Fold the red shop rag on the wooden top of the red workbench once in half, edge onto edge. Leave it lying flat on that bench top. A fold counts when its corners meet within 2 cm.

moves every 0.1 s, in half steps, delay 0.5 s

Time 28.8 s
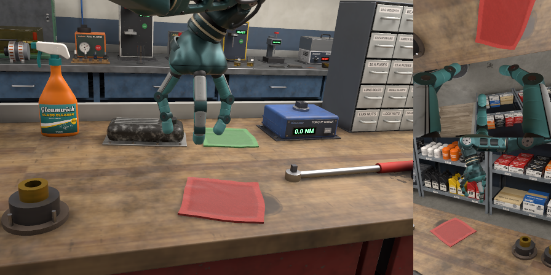C520 R502551398504599488590492457077t500447653i538522653m462522653e474491347

R514494506501536496500t500505498i492495497m508495497
R514496506503538495500t500515494i479488490m521488490
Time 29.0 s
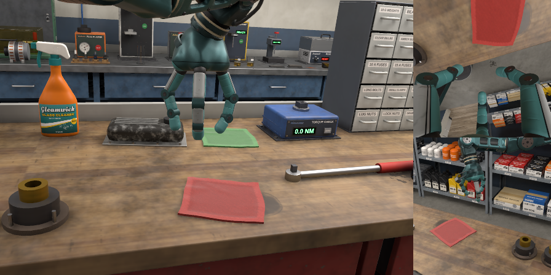C520 R504550399503599487583490445064t500452653i532518653m468518653e474492347

R514498506503538497500t500503499i497499499m503499499
R514498506505536496500t500510498i492495497m508495497
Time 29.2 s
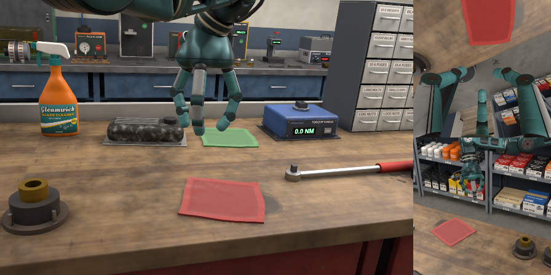C520 R506548400503599487572489431051t500462653i528516653m472516653e474495346

R515498508505536496500t500496503i511506505m489506505
R514500506505538496500
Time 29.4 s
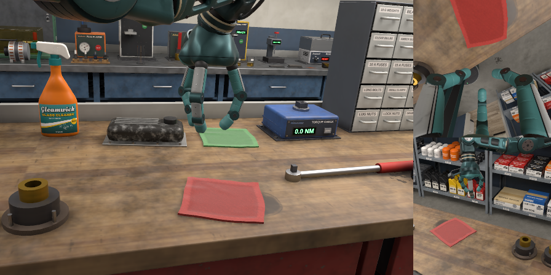C520 R507548401502599487565488425044t500468653i525515653m475515653e474496346

R514500506506538498500
R514502506508536498500
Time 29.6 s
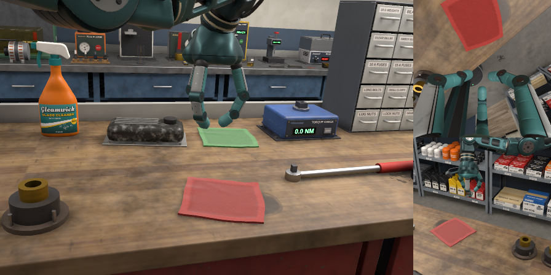C520 R508547401502599487553488416023t500474650i515508648m485508648e474498345

R514502506510536497500
R514502506510536499500
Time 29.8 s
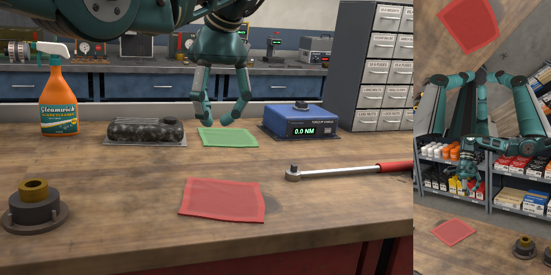C520 R510547402501599489538490408022t500477650i515509649m485509649e473502344

R510502506508530500500
R509502504508524500500
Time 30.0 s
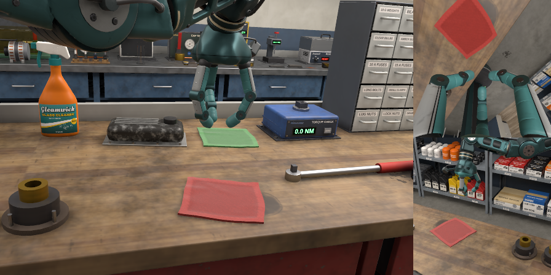C520 R512547403500600491525491403037t500473652i523513652m477513652e473504343

R505502503506514498500
hold
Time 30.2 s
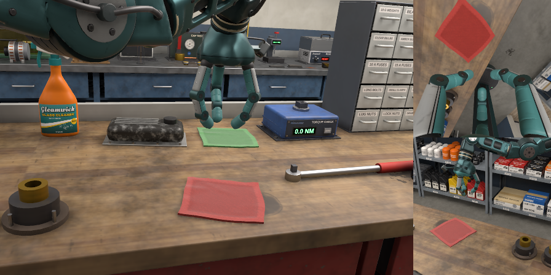C520 R513547404500600494512494401039t500472652i524514652m476514652e473506342

hold
R500500500500500500500
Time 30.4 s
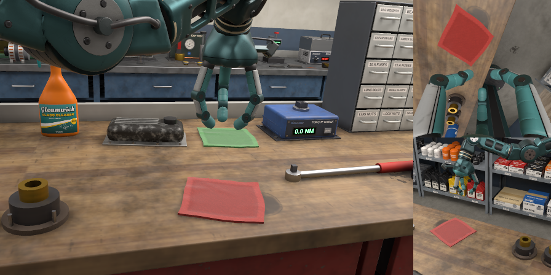C520 R514548405500600498500498400039t500472652i524514652m476514652e472508341

R500504500
R500514500e501512502
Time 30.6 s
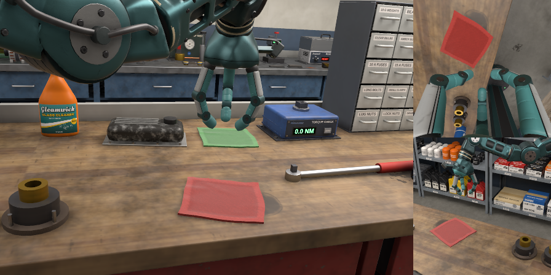C520 R515548405499600500494500400039t500472652i524514652m476514652e472510341

R500530500e501528502
R500544500e500542500
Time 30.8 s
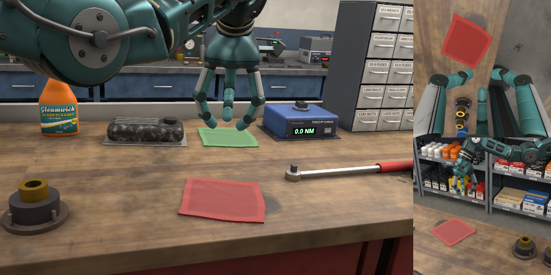C520 R515548405500600500493500400039t500472652i524514652m476514652e472510341

R500552500e499546498
R500546500e500542500
R500540500e500540500
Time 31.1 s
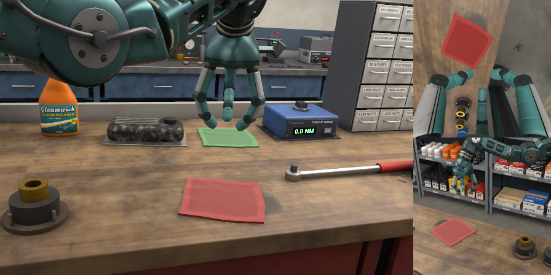C520 R515548405500600500493500400039t500472652i524514652m476514652e472511341

R500536500e501540502
R499542498e500544500
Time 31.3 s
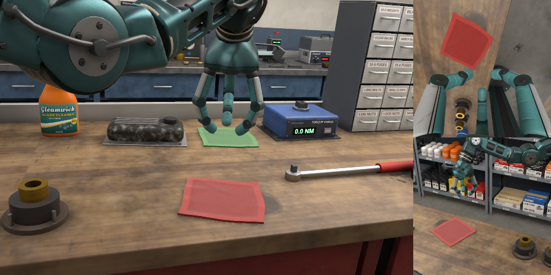C520 R515552405500600500493500400039t500472652i524514652m476514652e472516341

R500542500e500542500
R500542500e500540500
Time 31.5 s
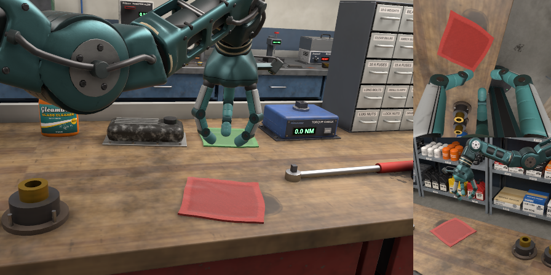C520 R515557405500600500493500400039t500472652i524514652m476514652e471518340

R500540500e500538500
R500536500e500536500
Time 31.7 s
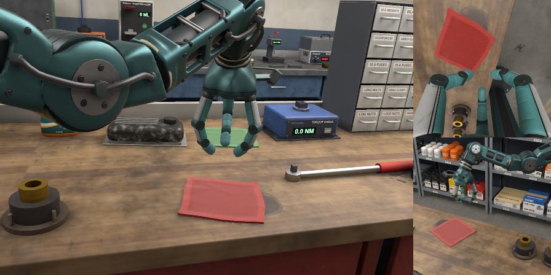C520 R515561405500600500493500400039t500472652i524514652m476514652e471522340

R500534500e501536502
R500528500e502534501
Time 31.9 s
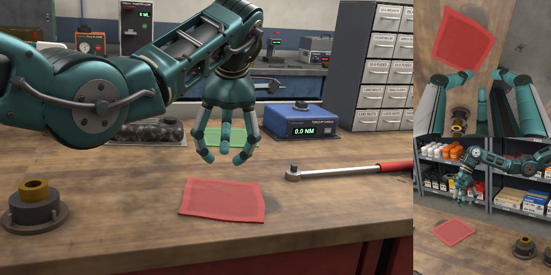C520 R515567405500600500493500400039t500472652i524514652m476514652e471529340

R500516500e502524501
hold
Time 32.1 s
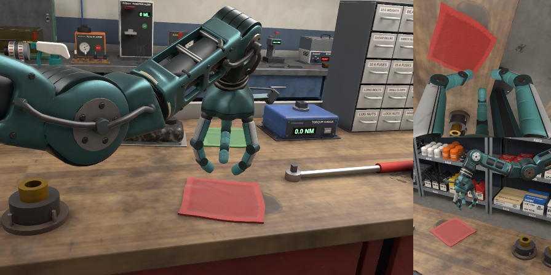C520 R515570405500600500493500400039t500472652i524514652m476514652e471531340

hold
hold
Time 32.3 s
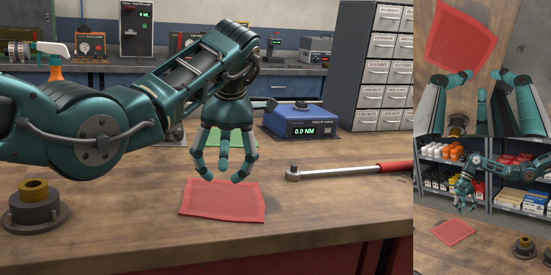C520 R515575405500600500493500400039t500472652i524514652m476514652e471537340

hold
R502528499
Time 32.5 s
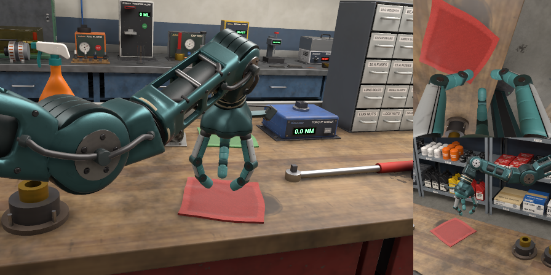C520 R515578405500600500493500400039t500472652i524514652m476514652e472540341

R502556501
R504572501
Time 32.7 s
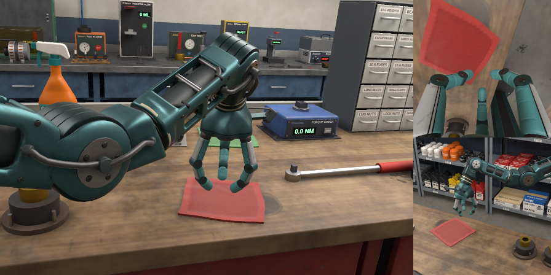C520 R515578405500600500493500400039t500472652i524514652m476514652e472540341

R505566503
R502548501
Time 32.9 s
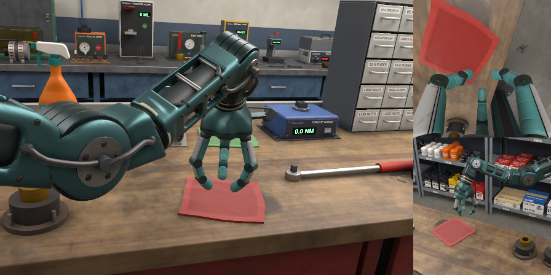C520 R515578405500600500493500400039t500472652i524514652m476514652e472540341

R500530500
R500516500
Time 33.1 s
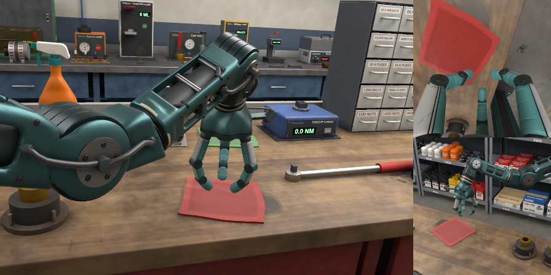C520 R515581405500600500493500400039t500472652i524514652m476514652e471542340

R500508500
hold
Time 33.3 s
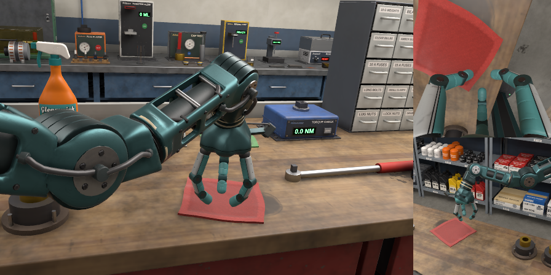C520 R516589406500600500493500400039t500472652i524514652m476514652e471543340

hold
R500504500
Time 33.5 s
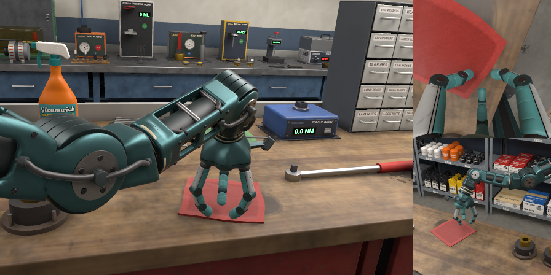C520 R516593406500600500493500400039t500472652i524514652m476514652e471544339

R500508500
hold
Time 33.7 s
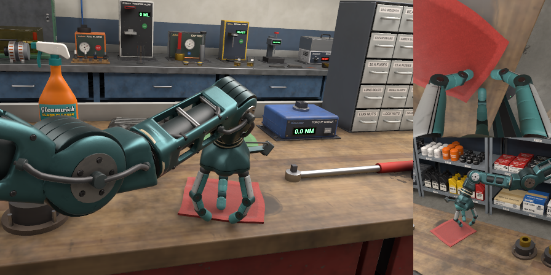C520 R516595406500600500493500400039t500472652i524514652m476514652e471544339

Rt500499501
Ri501501500
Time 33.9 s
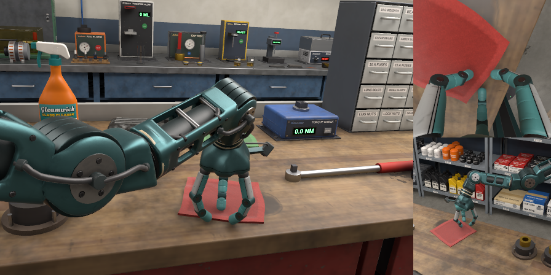C520 R516595406500600500493500400039t500472652i524514652m476514652e471544339

Rt500498501
Rt500502500i498499500m502499500
